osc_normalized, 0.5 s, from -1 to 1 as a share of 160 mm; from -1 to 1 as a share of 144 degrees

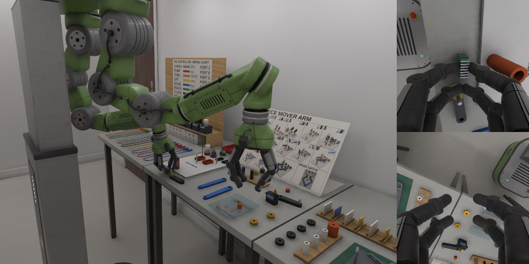R 236 -549 196, 0 0 -100, -45 89 0, 30, tips 18 -23 146, 18 23 147, -18 23 147, -18 -23 147. L 320 -16 26, 22 -1 -97, 97 -4 22, 8, tips 18 12 146, 18 -11 146, -18 -5 146, -18 5 145. Base. Camera -243 -958 480, 59 77 -25, 80 -60 2

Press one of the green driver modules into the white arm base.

[0.000, 0.000, 0.000, 0.000, 0.000, 0.000, 0.53, 0.000, 0.000, 0.000, 0.000, 0.000, 0.000, 0.000, 0.000, 0.000, 0.000, 0.000, 0.000, 0.028, 0.023, 0.274, 0.000, 0.000, 0.014, 1.00, 0.000, -0.017, -0.016, 0.000, 0.028, -0.022, 0.000, 0.029, -0.023, 0.000, -0.025, -0.022, 0.000, 0.000, 0.000]
